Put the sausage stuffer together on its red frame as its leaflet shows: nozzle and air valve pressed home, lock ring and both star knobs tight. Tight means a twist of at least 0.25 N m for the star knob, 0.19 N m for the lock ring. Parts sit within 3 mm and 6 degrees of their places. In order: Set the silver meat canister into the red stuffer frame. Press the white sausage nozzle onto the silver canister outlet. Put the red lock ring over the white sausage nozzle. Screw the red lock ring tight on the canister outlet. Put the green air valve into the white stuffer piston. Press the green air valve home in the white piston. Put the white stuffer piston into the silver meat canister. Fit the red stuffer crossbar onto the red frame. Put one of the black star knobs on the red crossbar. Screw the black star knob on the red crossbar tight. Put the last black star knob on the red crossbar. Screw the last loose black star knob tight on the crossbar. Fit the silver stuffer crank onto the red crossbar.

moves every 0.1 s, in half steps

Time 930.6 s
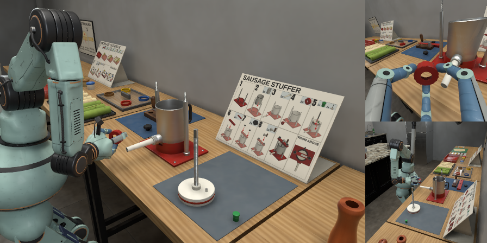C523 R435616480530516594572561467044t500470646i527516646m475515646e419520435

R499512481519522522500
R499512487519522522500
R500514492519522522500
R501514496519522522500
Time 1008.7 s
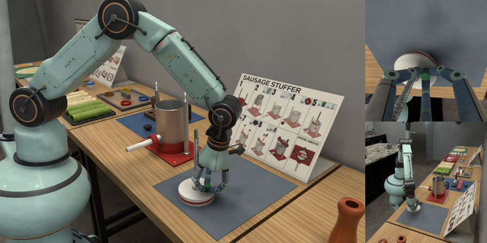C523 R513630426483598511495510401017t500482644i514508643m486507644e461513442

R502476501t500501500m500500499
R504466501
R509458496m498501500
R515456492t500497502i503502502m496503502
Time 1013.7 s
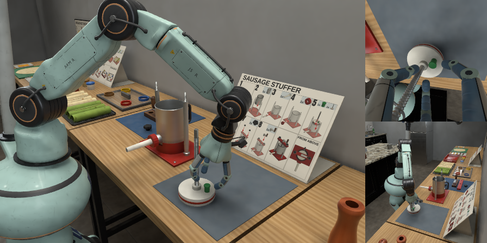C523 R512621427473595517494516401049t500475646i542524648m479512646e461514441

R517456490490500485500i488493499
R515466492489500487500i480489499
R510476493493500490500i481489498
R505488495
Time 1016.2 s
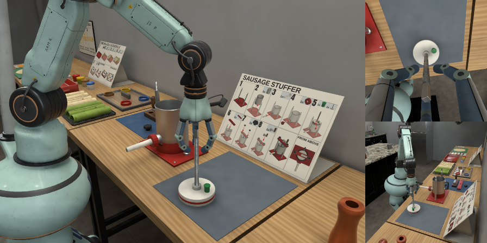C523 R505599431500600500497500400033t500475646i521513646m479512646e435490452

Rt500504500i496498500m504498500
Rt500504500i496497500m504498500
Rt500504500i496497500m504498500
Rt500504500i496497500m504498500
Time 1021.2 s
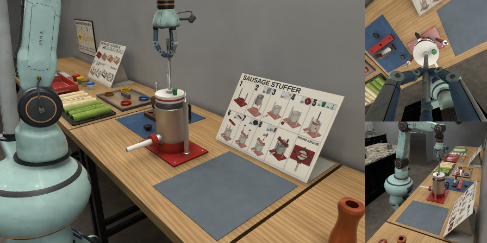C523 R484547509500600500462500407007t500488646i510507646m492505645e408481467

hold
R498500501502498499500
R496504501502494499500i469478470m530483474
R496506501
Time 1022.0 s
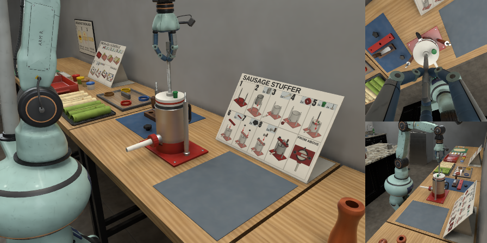C523 R484550509501600501465501406007t500488646i510507646m492505645e408481466

R500508500
R500508500
R500508500
R500508500
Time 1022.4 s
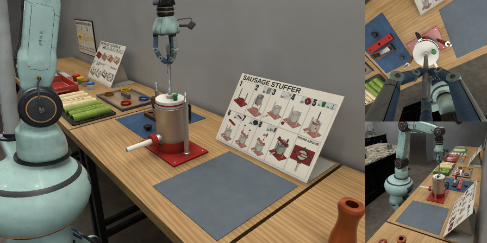C523 R484553509501600501465501406007t500488646i510507646m492505645e408481467

R498508499
R498508499
R500508500
R500510500t499528481i469477470m530483475
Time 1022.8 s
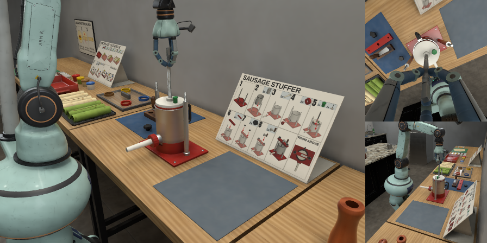C523 R484555509501600501465501406007t500488646i510507646m492505645e408481467

R500510500
R500508500
R500506500
R500508500
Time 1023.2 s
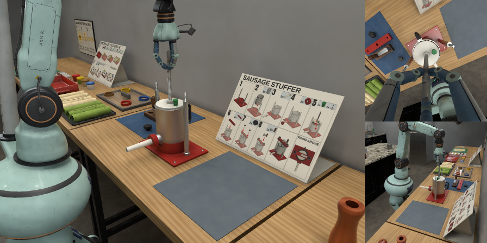C523 R484558509501600501465501406007t500488646i510507646m492505645e408481467

R500508500
R498508499
R498508499
R500508500
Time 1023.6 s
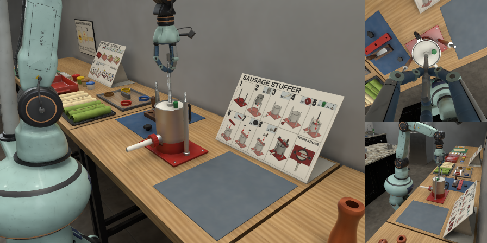C523 R484560509501600501465501406007t500488646i510507646m492505645e409481467

R499508502
R499508502
R500508500
R501508498
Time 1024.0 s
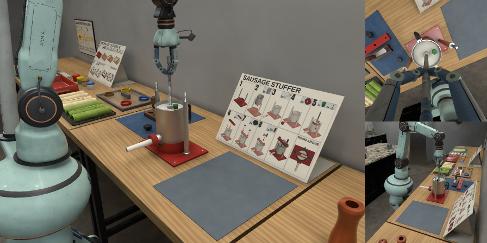C523 R484563510501600501465501406007t500488646i510507646m492505645e409482467

R501508498
R500508500
R500508500
R499508502
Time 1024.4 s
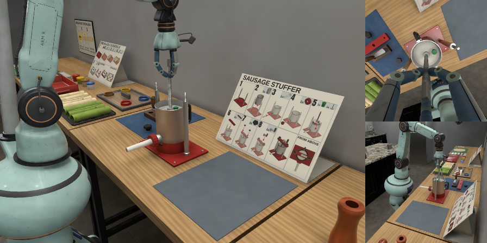C523 R484565510501600501465501406007t500488646i510507646m492505645e410482468

R500508500
R500508500
R500508500
R500508500
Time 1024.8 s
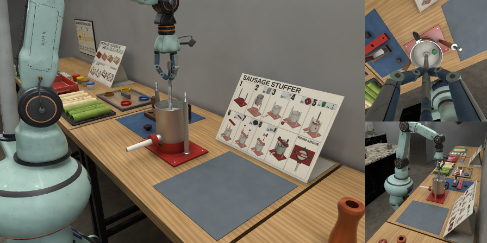C523 R484568510501600501465501406007t500488646i510507646m492505645e410482468

R500508500
R500508500t499528481m529484476
R500508500
R500508500
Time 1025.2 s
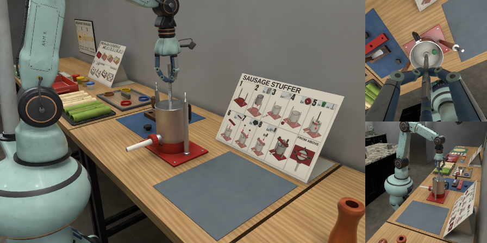C523 R484571510501600501465501406007t500488646i510507646m492505645e411482468

R500508500
R500508500
R498510499
R498510499
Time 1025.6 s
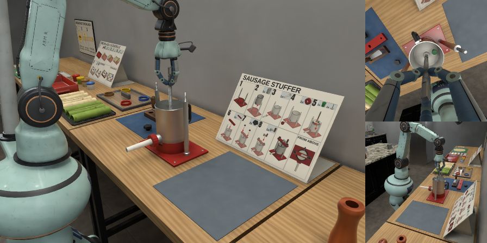C523 R484573510501600501465501406007t500488646i510507646m492505645e412482469

R498508499
R498508499
R498508499
R500508500
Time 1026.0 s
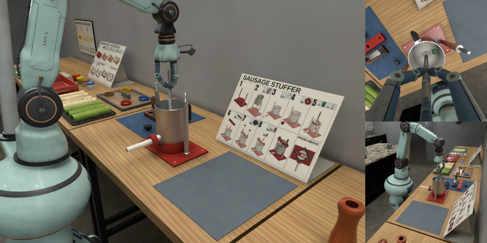C523 R484576510501600501465501406007t500488646i510507646m492505645e412483469

R500508500
R500508500
R500508500
R501510498
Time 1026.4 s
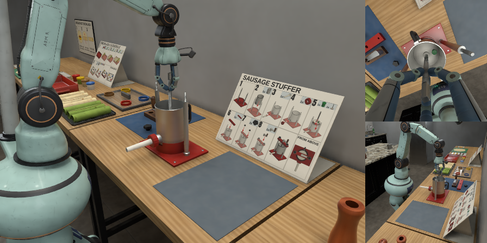C523 R484578510501600501465501406007t500488646i510507646m492505645e413483470

R501510498
R500508500
R498508499
R498508499
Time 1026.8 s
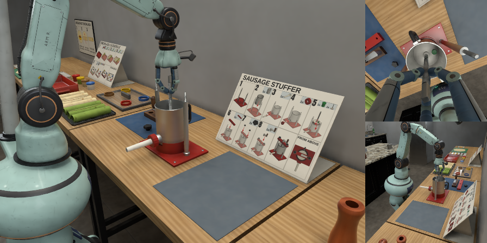C523 R484581509501600501465501406007t500488646i510507646m492505645e414483470

R498506499
R500508500
R500508500i469477469
R500508500
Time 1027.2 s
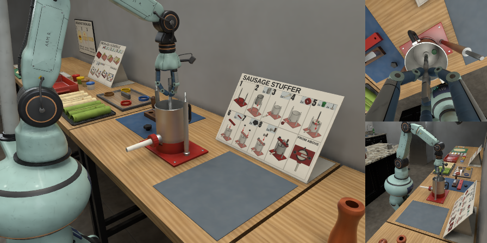C523 R484583509501600501465501406007t500488646i510507646m492505645e415484471

R498508499
R500508500
R501508502
R501508502
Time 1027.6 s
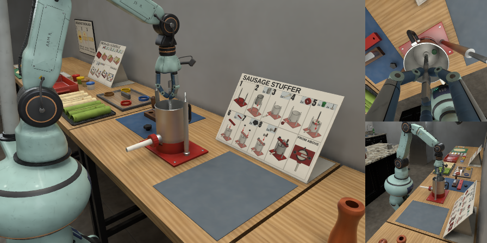C523 R484585509501600501465501406007t500488646i510507646m492505645e416484471

R500508500
R499506498
R499504498
R500502500t499528480i469476469m528484477
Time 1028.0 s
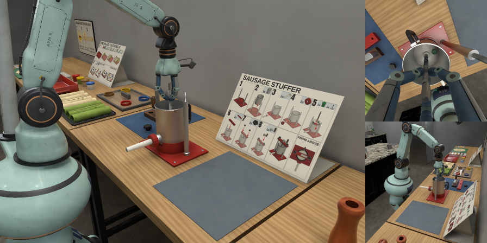C523 R484588509501600501465501406007t500488646i510507646m492505645e416484471

R500502500
R500504500
R500506500
R500506500
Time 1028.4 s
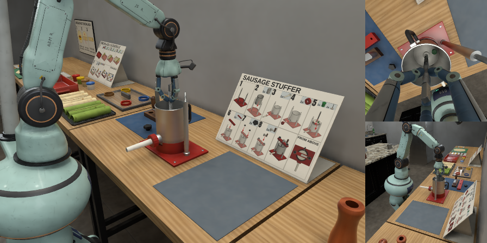C523 R484589510501600501465501406007t500488645i510507646m492505645e417484472

R498508499
R500498500
hold
hold
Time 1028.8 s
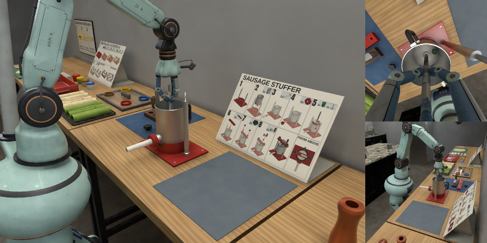C523 R484589510501600501465501406007t500488645i510507646m492505645e417484472

hold
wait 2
R502498501t499525484i471480474m525486481
R504502501t500511495i487490492m511494494
Rt500499500i501500500m499500500
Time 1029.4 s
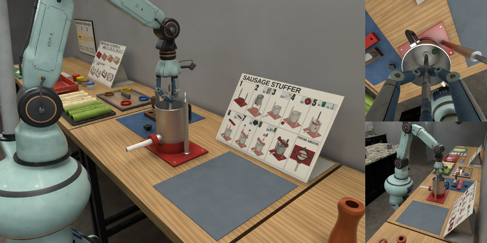C523 R484589510501600501465501406008t500487646i510507646m491506646e417485472

Rt500497500i502501500m498501500
Rt500495500i504502500m497502500
Rt500488500i511505500m489506500
Ri512505500m487507500
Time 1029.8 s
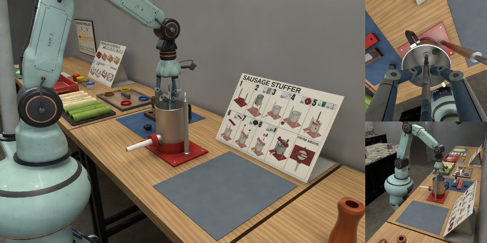C523 R484589510501600501465501406023t500479646i516510646m485509646e417485472

Rt500493500i508503500m489506500
Ri503501500m496502500
R498498499
R501488498
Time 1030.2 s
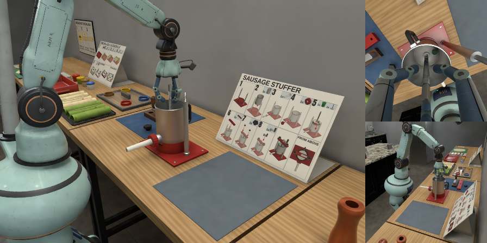C523 R484589510501600501465501406035t500475646i522513646m478513646e417485472

R501474498
R500452500
R497434503t500493500i506504500m494504500
R495428509500496500500t500485500i513507500m487507500
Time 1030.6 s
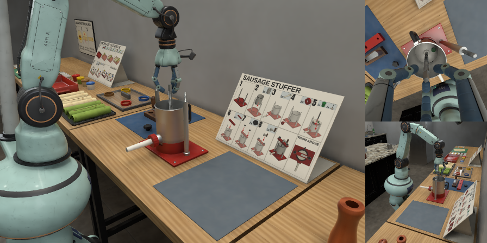C523 R484577510501600501465502406040t500471646i524514646m476514646e414483470

R498432514500492500500i512507500
R499458510
R501484504499498502500t500497500
hold
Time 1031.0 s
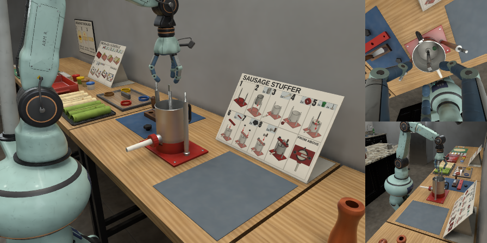C523 R484570512501600501468501405064t500460646i534520646m466520646e411482469

hold
R497492518500488500500
R493484540500476500500
R489488553499470502500
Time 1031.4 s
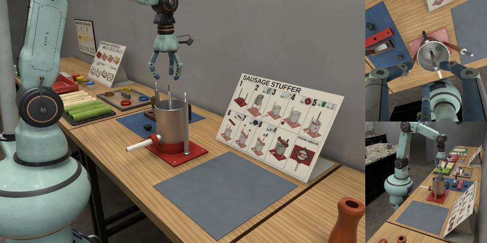C523 R483568517500600501480501402064t500460646i535520646m465520646e412483470

R490498557501466502500
R491502562501464502500
R489500561499464502500
R487498561499464502500
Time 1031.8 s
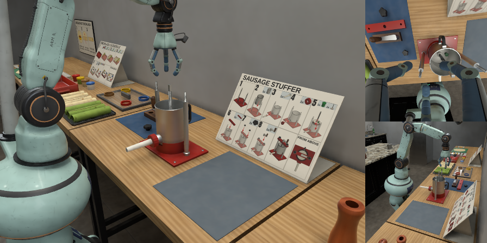C523 R480568530499600500507500400064t500460646i535520646m465520646e416485475

R489498561501464502500
R489500559501466502500
R491500562501464502500
R490506564501464502500
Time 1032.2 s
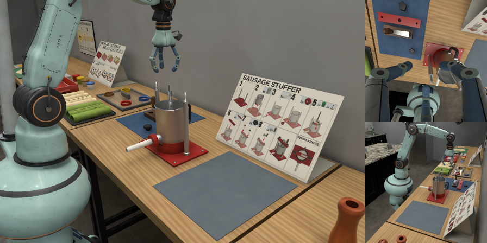C523 R477568544497600500533501406064t500460646i535520646m465520646e419488482

R492514566501466502500
R492524571501464502500
R493532575501464502500
R493536575502464501500
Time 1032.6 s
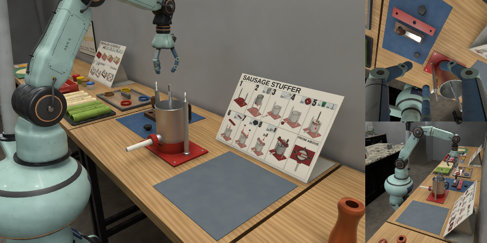C523 R475573559495600499557501418064t500460646i534520646m465520646e424494492

R494536573502466501500
R496538574501466502500
R496542578499464502500
R495544577499464502500
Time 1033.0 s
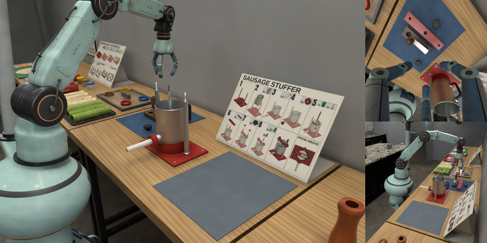C523 R474581574495600497575502434064t500460646i535520646m465520646e429504505

R493542575502464501500
R495540569502466501500
R494544565502470501500
R496554551502476501500
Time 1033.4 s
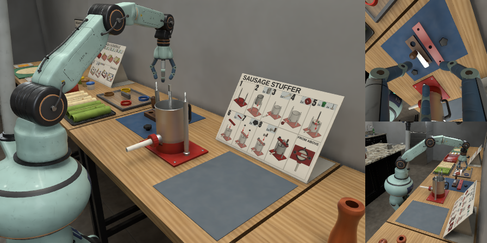C523 R472591590494600496590503457064t500460646i535520646m465520646e431518518

R495568538502482501500
R496580522502490501500
R495592511
R496598505
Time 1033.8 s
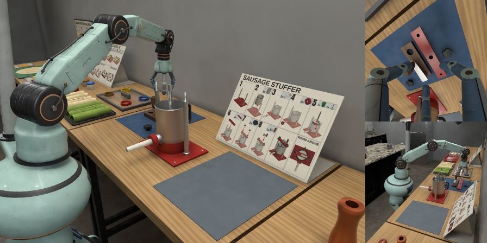C523 R472607595494600496593504463064t500460646i535520646m465520646e433527523

R498600499500500500500
R499590498
R500576500
R500554500
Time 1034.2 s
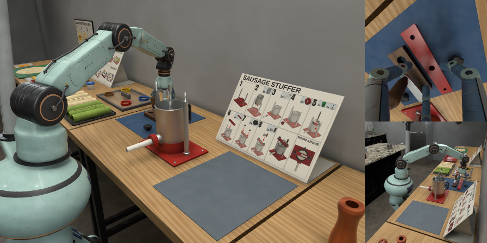C523 R471628595494600495593504463064t500460646i535520646m465520646e435534527

R500534500
R500516500
hold
hold
hold
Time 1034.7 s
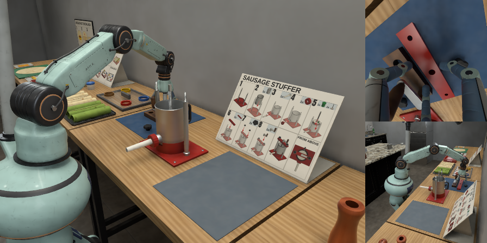C523 R471631595494600496593504463064t500460646i535520646m465520646e435536527

R502504501
R504510499
R504512499
R502512501
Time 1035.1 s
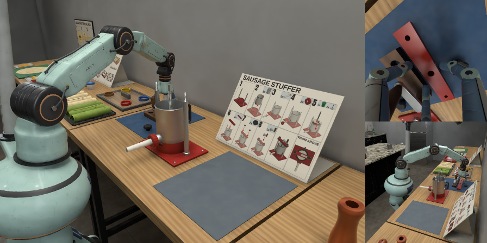C523 R472633595494600496593504463064t500460646i535520646m465520646e435537528

R500510500
R500508500
R501508498
R501506498
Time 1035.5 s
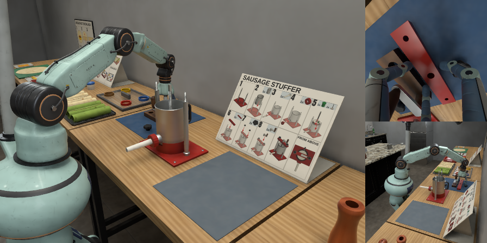C523 R472635594494600496593504463064t500460646i535520646m465520646e436538528

R500504500
R500502500
R500502500
R500504500t500500501m500500501
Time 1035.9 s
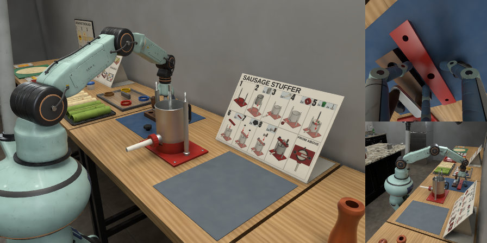C523 R472635594494600496593504463064t500460646i535520646m465520646e436538528

hold
Rt500501501
Rm501501500
hold
R500500500
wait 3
Rt500501499
Rm502500499
hold
R503500503
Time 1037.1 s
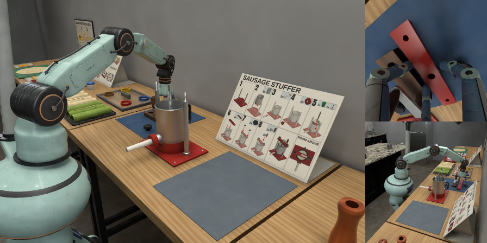C523 R472635594494600496593504463064t500460646i535520646m466520646e436538528

R505500505m501501500
R507500506
R507500504
R507502504
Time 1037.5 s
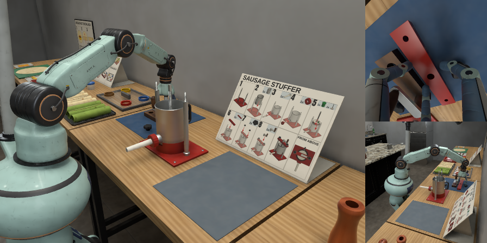C523 R473635595494600495593504463064t500460646i535520646m465520646e436540528

R507504506t500501500
R507504506
hold
R505504504m504502500
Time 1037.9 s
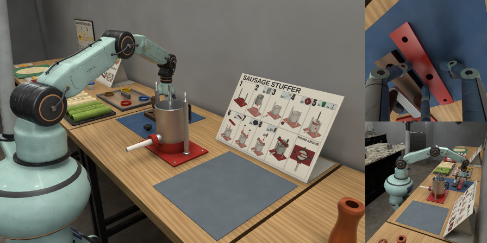C523 R473635596494600495593504463065t500460646i535520646m463519646e436541529

hold
Rm505503500
hold
Rm506503500
R505504504
R509504507m507503500
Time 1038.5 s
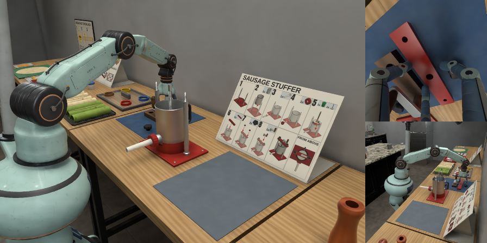C523 R474635596494600495593504463065t500460646i535520646m463519647e437542529

R510504507t500502501m507504500
R509504507
Rm507503500
Rm507503500
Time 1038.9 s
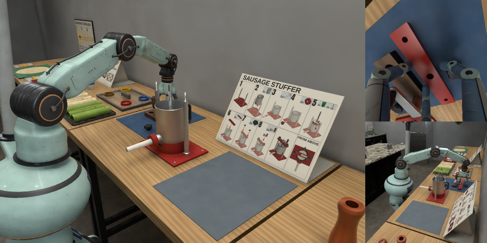C523 R475635597494600495593504462064t500460647i535520646m465520647e437543529

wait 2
R502506501t500501499m507503499
R499506498
R495506496
R495508496
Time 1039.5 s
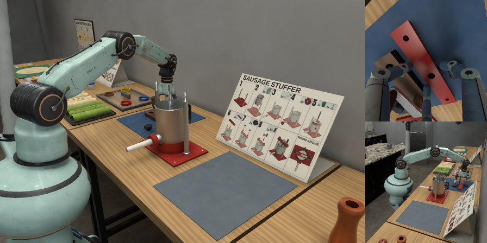C523 R474635596494600495593504462062t500461646i535520646m468522646e437542529

R498510499t500499500m504501500
R500514500
R500516500m502500500
R502514501t500499500
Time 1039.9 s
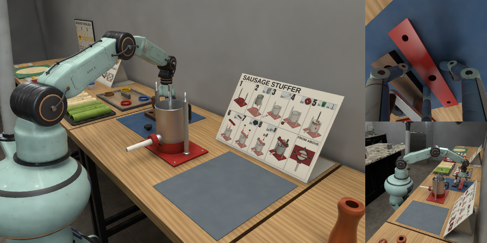C523 R473637596494600495593504462063t500460646i535520646m467521647e437542529

R502510501m502501500
Rm502501500
hold
Rm502501500
Rm501501500
hold
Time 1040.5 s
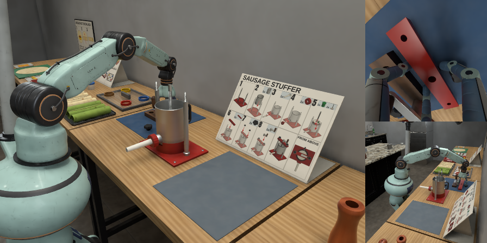C523 R474638596494600496593504463063t500460646i534520646m467520647e437542529

R500502500503500497500
R498502499507500491500t500503501i497499501m501500500
R498500499507498491500t500512500i490494500m500499500
Ri490494500
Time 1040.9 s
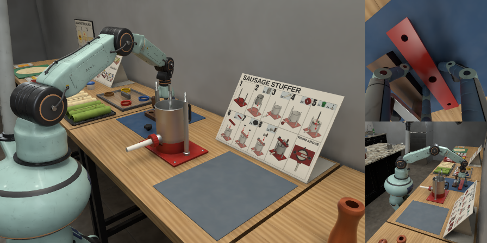C523 R473638596499600499593501463057t500465647i530518647m466520647e436538528

Rt500503499i497498499m505497499
Rt500512495i483490493m520488494
Rt500523490i470482484m532481485
Rt500528487i465479478m534482482
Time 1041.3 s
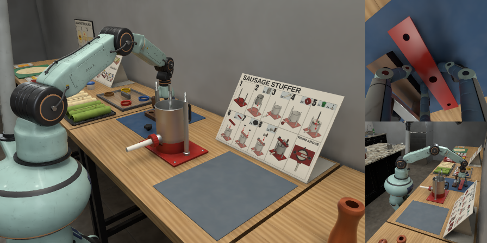C523 R473638596499600499593501464041t500471645i529518647m478506642e435538528

Rt500524489i464477477m526492487
Rt500524489i460473474m521501493
Rt500520491i463472476m518508496
Ri464470476m518509496
